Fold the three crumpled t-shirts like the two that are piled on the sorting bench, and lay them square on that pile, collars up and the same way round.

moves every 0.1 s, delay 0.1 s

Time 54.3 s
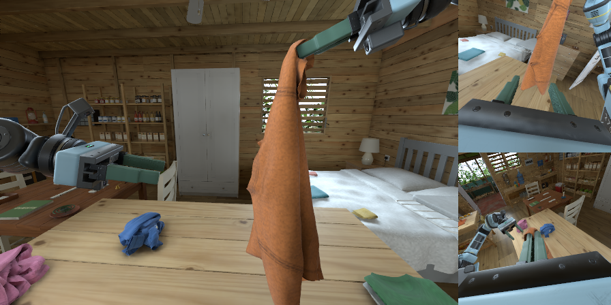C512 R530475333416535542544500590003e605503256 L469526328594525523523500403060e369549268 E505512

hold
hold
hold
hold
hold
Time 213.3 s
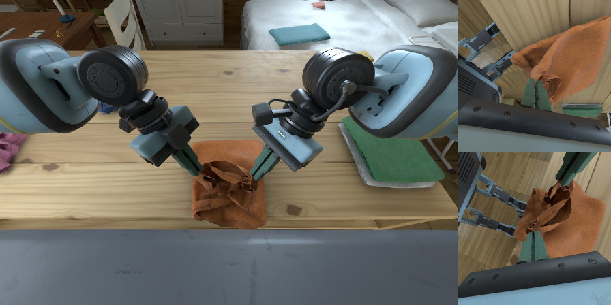C558 R515589286460587470441501581003e611553287 L484589288540587470559500581005e387548286 E500558

R501531476500489500500e500515498 L502532478500511500500
R502533481499491500500 L501533482500508500500
R502527487499494500500 L501529488500506500500e503513500
R501519492500496500500 L501521494500504500500
R501511496 L501512497
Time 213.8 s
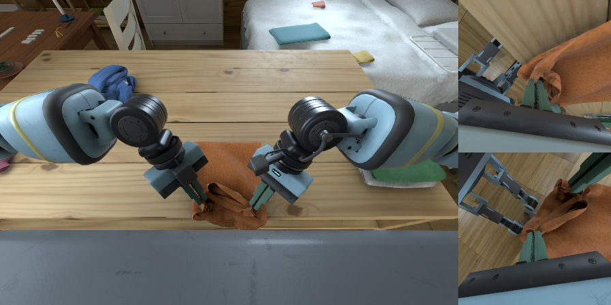C558 R516603276465586464430501571003e611561285 L485604280535587465570500571005e389555286 E500558

hold
R500500500 L500500500500500500500
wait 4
R501501497 L498502497
R502503494 L496503494
R503504492 L496504493
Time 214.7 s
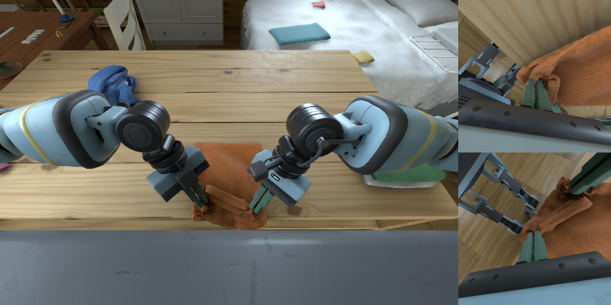C558 R516605275465587464429501571003e612561284 L484606279535587464570501571005e389556285 E500558

R503504494 L496503493
R502503497
L499501499
L500501500
hold
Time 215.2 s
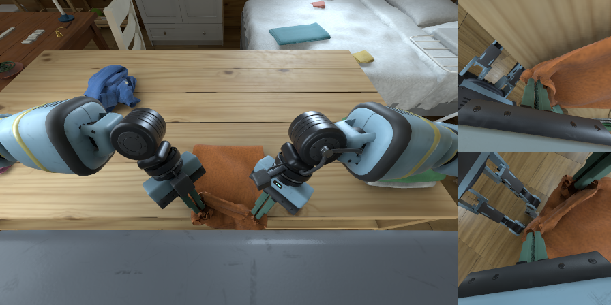C558 R517606273465586464429501571003e613562284 L483607277535587465570500571005e387557284 E500558

hold
R500500500500500500519 L500500500500500500518
hold
hold
hold
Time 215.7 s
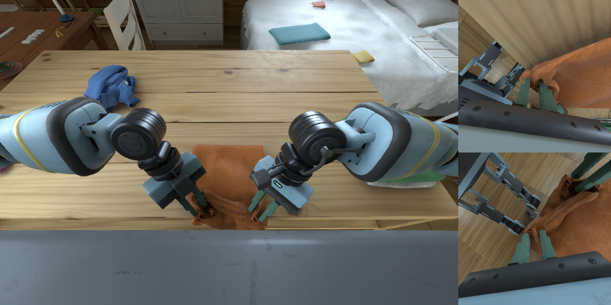C558 R517606273465586464429501571022e613562284 L483607276535587465570500571023e387557284 E500558

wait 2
R500498500 L500499500
R502492501 L498493502
R504485503 L496486503
R508478506 L493478505
R512473508500501500510 L490472506500499500510
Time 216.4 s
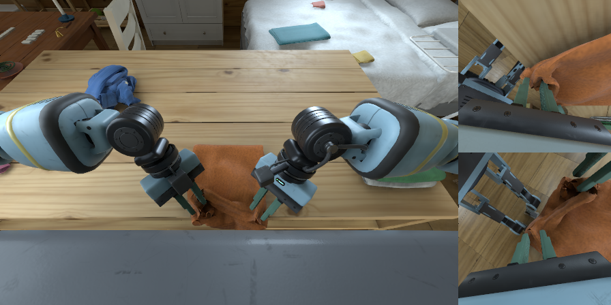C558 R518602274465586464429501571022e614559283 L482603277535587464570500571023e386554284 E500558

R517472511501506499500 L485469509500494501500
R521474513501512498517e521479487 L481471512501488502515e481478486
R524474515501515497500 L477472513502486503500
R528473518501515497509 L473473513502486503509
R530476520502514498500 L470477515501486502500
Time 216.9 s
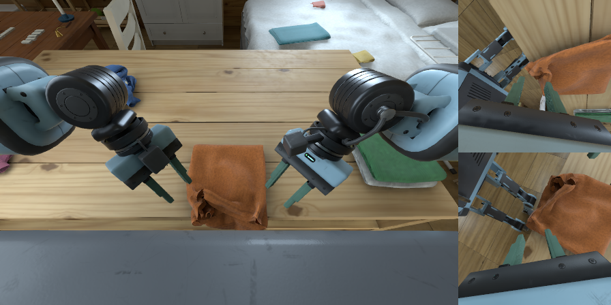C558 R529587281462588472443502582048e625548276 L472587283538588473557500582048e376544276 E500558

R531480521502513498507 L469481517501486502507
R531486520501511497500 L470486515501488502500
R530490518501510497500 L472490514501490502503
R524494515501508498500 L477493512501493502500
R517496510500505499500 L484496509500495501500
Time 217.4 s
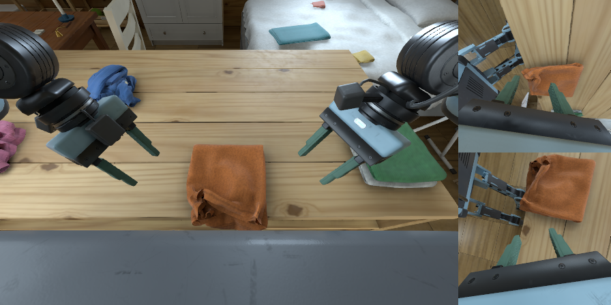C558 R545578291461590483462501593057e634544264 L456578291540590484537500593060e367540263 E500558

R509498506500503500500 L492498505500497501500
R503500502500501500506 L497500502
hold
R500500500500500500497
R500500500
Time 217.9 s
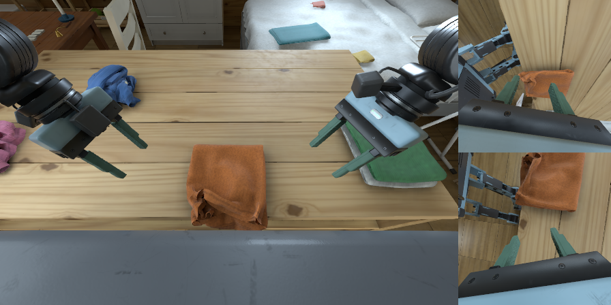C558 R548577293460591484466501594062e635544263 L453578293540591485534500594060e366540262 E500558

hold
hold
L506500505500506500497
L513501509500511500493e513498521
Re500496500 L517502511500515500500
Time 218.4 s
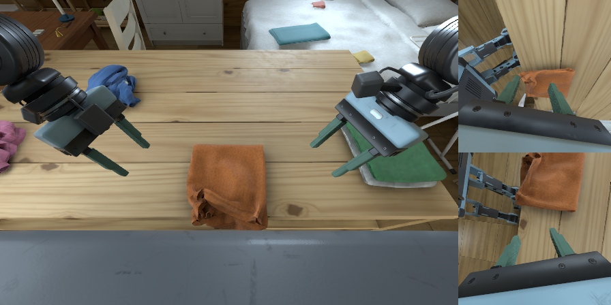C558 R548577293460591485466501594060e635544263 L456578295538591482542501591053e369540267 E500558

L518503511500517500495
L519504510500518500500
L519506510500518500496
L519505509500518500500
L518506507500518500496
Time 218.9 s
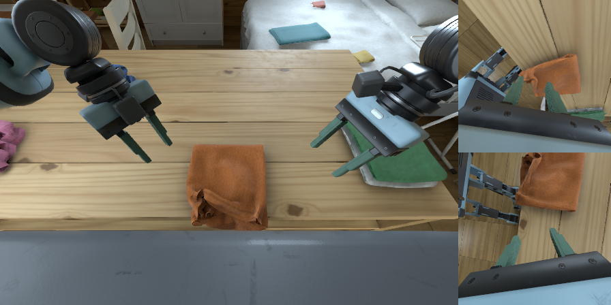C558 R548577293460591485466501594060e635542263 L466580300530591470569501572044e381541281 E500558

L517508505501518500500
L516509505501518499496
L514509504500518499500
L513510502500518500495e522502514
L513511501500518500500
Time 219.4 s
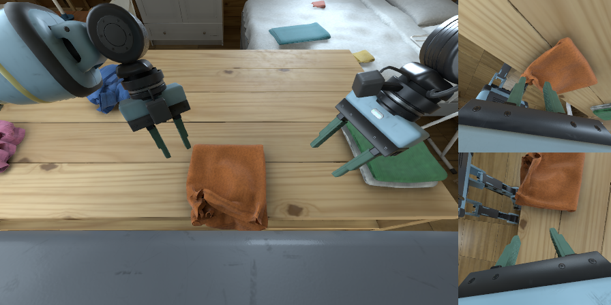C558 R548577293460591485466501594060e635542263 L474585302519590462589500545031e394544291 E500558

L513511500500518500496
L512512500500518500500
L510511500501518500496
L509512500501518500500
L509513500500517500500
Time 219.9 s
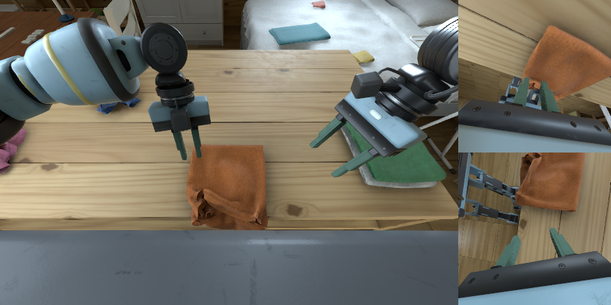C558 R548578293460591485466501594060e635543263 L480591302505591458599500513023e406547296 E500558

L509517498500513500500e516505506
L509520496500507500500
L507521492
L505520489501500500503
L503517484
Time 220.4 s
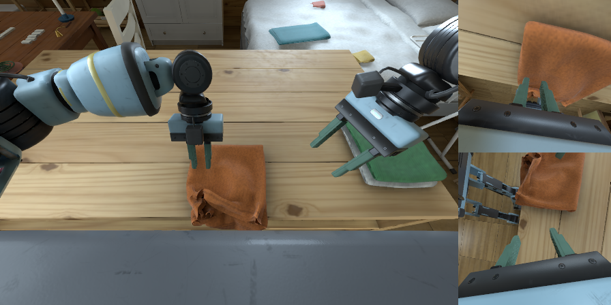C558 R548577293460591485466501594060e635542263 L484601299500591458600500500026e411552298 E500558

L503512480500500500496
L502506477
L501502476
L500501476e495500498
L501501476
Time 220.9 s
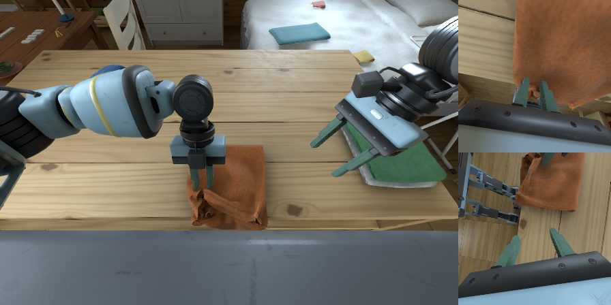C558 R548577293460590485466501594060e635543263 L485605287500591458600500500022e409555297 E500558

L501502475
L501504474
L502503475
L502502475
L502500475
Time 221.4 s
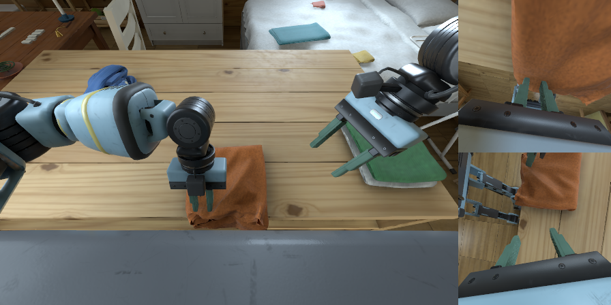C558 R548577293460590485466501594060e635543263 L486606274500591458600500500022e409557296 E500558

L502497476e502499501
L500491482
L498485489
L496481496
L495478500
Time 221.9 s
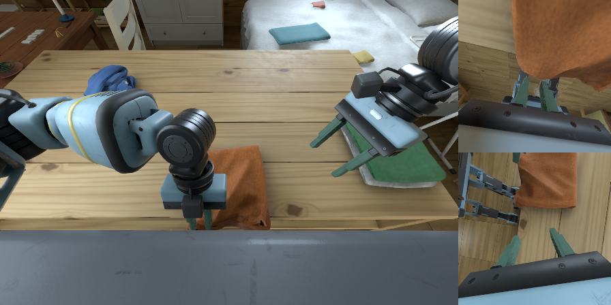C558 R548578293460590485466501594060e635543263 L485600266500591458600500500022e409554297 E500558

L495478503
L496480504
L498488502
hold
hold
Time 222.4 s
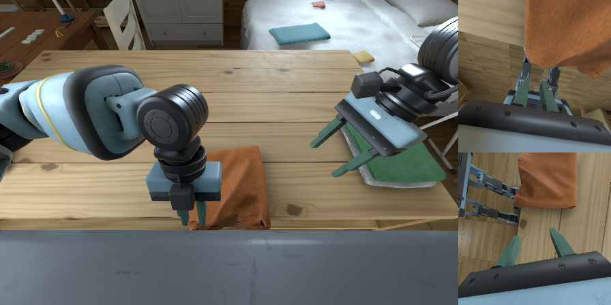C558 R548578293460590485466501594060e635543263 L483593267500591458600500500022e407550297 E500558

L500500500
B499500500
B491500500
B476500500
B461500500
B450500500
B446500500
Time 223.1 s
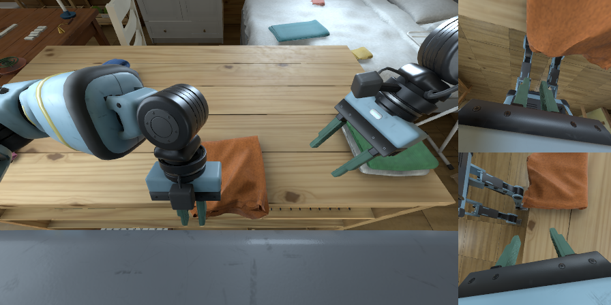C558 R548578293460590484466501594060e635543263 L483592267500590457600500500022e407550297 E500558

B450500500
B460500501
B475500501
B490500500
hold
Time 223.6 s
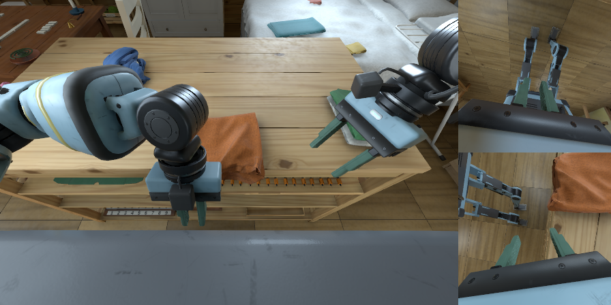C558 R548577294460591485466501594060e635543264 L483592267500591458600500500022e407550298 E500558

hold
hold
hold
hold
hold
